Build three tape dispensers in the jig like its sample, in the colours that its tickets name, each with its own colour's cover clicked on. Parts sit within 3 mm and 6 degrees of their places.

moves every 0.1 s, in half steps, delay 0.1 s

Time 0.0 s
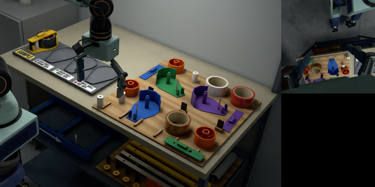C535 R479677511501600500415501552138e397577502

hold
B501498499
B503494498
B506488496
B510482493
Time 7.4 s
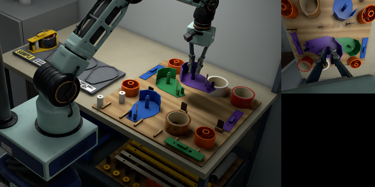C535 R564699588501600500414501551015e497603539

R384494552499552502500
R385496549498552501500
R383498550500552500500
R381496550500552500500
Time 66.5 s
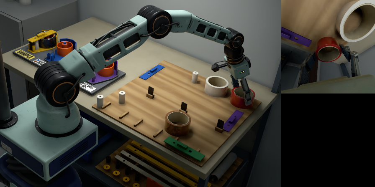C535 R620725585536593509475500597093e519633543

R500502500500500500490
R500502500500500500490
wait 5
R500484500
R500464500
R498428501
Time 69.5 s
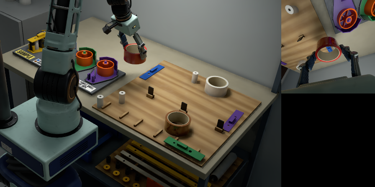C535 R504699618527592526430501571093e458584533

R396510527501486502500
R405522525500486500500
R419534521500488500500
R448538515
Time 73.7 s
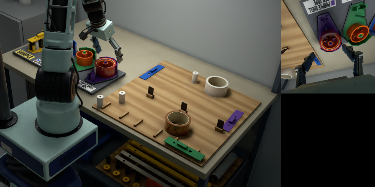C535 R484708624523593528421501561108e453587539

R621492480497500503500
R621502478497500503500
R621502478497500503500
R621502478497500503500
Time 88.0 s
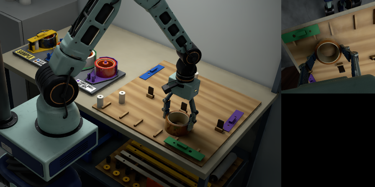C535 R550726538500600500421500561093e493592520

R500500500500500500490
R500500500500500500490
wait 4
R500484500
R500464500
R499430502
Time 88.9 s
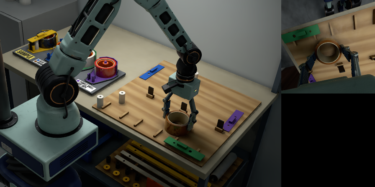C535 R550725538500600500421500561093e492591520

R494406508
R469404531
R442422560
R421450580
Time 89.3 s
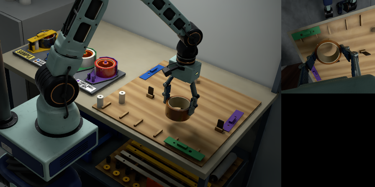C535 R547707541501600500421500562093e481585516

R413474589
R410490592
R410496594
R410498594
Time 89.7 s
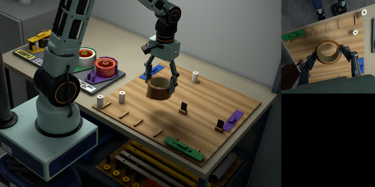C535 R529700560501600500421501562093e470582517

R408498594
R408498594
R410498594
R410498592
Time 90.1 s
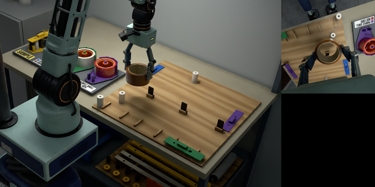C535 R509700580501600500421501562093e465582522

R410498592501500502500
R410498592
R410498592
R410498592
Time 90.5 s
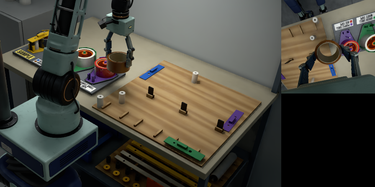C535 R490699601500600499421501562093e463584531

R410498594
R410500594
R408500594
R410498592
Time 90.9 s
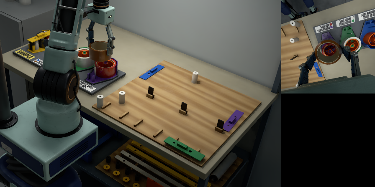C535 R470699622500600499421500562093e460590544

R411498591
R411498591
R415500588
R418504584
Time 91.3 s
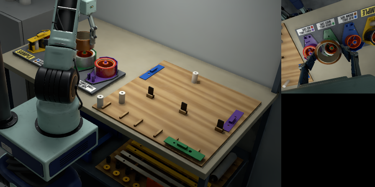C535 R450698642500600499421501562093e454601560

R425510579
R431520573
R441530562
R462534542
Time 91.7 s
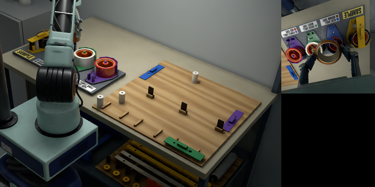C535 R434701660500600499421501562093e445617574

R481532522
R494518508
hold
R502498499500500500500
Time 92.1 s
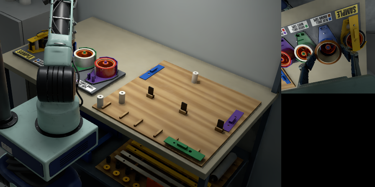C535 R428707666500600500421500562093e441627580

hold
hold
hold
R499504498
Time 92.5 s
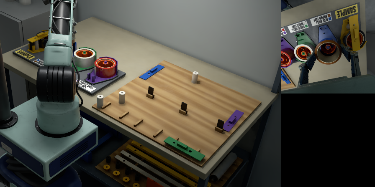C535 R428707666500600500421500562093e442627580

R499512498
R499516498
R499518498
R499522498
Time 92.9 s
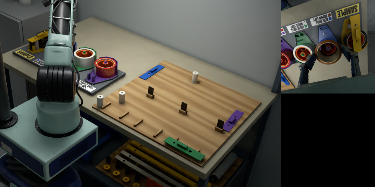C535 R428710665500600500421500561093e442627580

R501530498
R502544499
R500552500
R500542500
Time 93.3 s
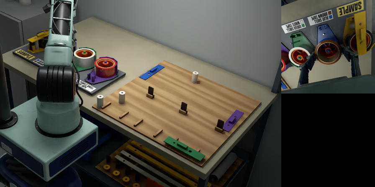C535 R428718665500600500421500561093e442628580

R500524500
R500510500
hold
hold
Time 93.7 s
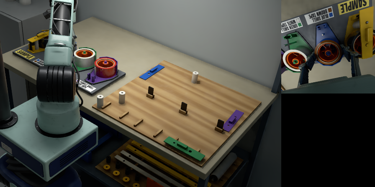C535 R428723665500600500421500561093e442631581

hold
R500500500500500500514
R500500500500500500511
hold
hold
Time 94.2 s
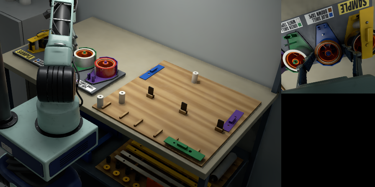C535 R428723665500600500421500561104e442631581

hold
hold
R500486500
R502468499
R514442490500504500503
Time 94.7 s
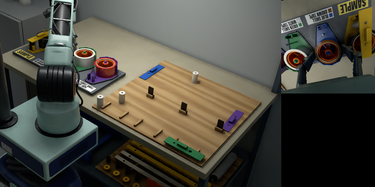C535 R428721665500600500421500561104e442630581

R531428477500508500493
R558434457500516500500
R582456437498522501484e549416447
R594476428498526501500e552422442
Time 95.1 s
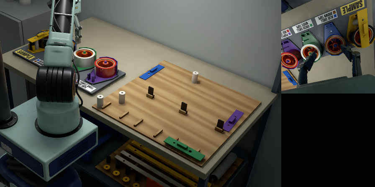C535 R437707658500600501427500568094e445618575

R595490425500526500495
R597498423498526501500
R599498422498528499494
R599500424498528499500
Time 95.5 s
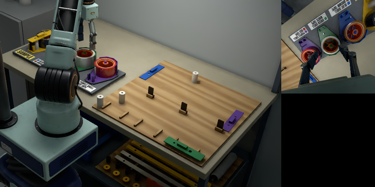C535 R458705641500600501442499581084e456603562

R597500425498526501494
R599500424498528501500
R597500425498528499494
R597500425498526499500
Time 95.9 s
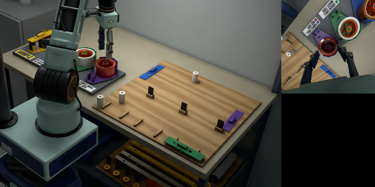C535 R480705624500600501461499592073e462594550

R599500424498526499494
R599500424500528500500
R597500423500528500494
R599500422498526499500
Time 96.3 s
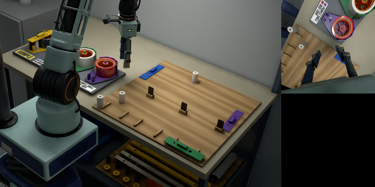C535 R501705608499600501480499598062e467590542

R597500425498526499494
R598502427500528500500
R597502425500528500494
R597500425498526499500
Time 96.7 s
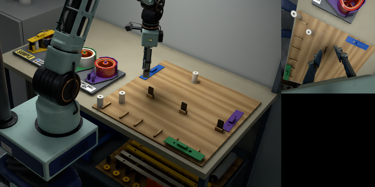C535 R523706591499600501501499600050e473588536

R597500425498526499494
R597502425500526500500
R601502424500528500494
R599500424499528498500
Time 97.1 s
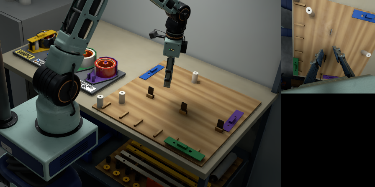C535 R544706574499600500521500598039e481590532

R597500425499526498494
R597500425499526498500
R599502424499528498494
R599504424500528500500
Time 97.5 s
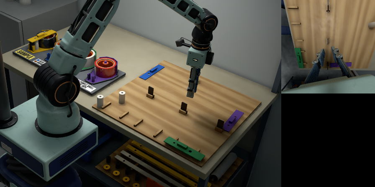C535 R565706557500600500541500591028e491594530

R596508427500526500496
R589516431499524498500
R575524441499520498500
R548526464499514498500
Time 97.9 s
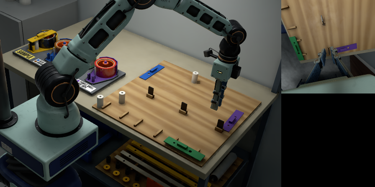C535 R585708541499600500557500582020e505603528

R526526480499508498500
R507516494
hold
R501500502
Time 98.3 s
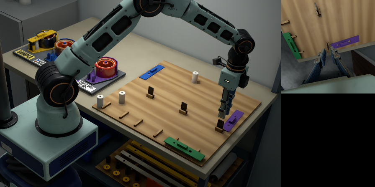C535 R590712537499600500561500579020e510608527

R501500502
hold
hold
hold
R500514500
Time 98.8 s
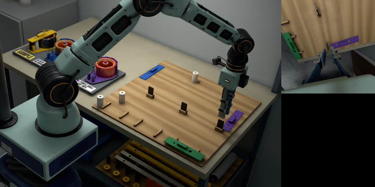C535 R590712537500600500561500579020e510608527

R498528499
R498538499
R500542500
R500536500
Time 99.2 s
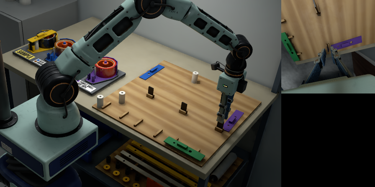C535 R590719537500600500561500579020e512610527

R500526500
hold
hold
R499500498500500500480
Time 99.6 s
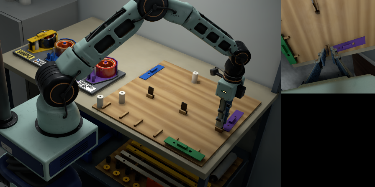C535 R590723537500600500561500579020e513612528

hold
R500500500
hold
hold
